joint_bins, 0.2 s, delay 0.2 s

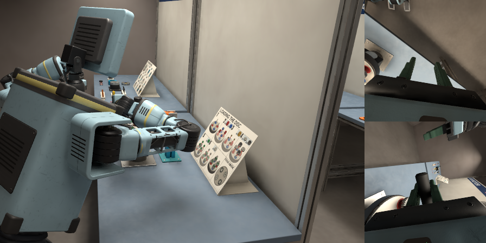R joints 109 13 -80 118 -145 46 -34, 427 186 272, 36 88 -31, 15 27 95, 24. L joints 129 81 -77 116 -77 110 -150, 388 425 255, 0 -1 -100, 13 99 -1, 48. Torso joints 394. Base. Camera -477 -1002 719, 73 61 -32, 65 -75 6

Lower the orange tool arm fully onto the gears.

128 128 128 128 128 128 128 111 128 128 128 128 128 128 128 112 128 128 128 128
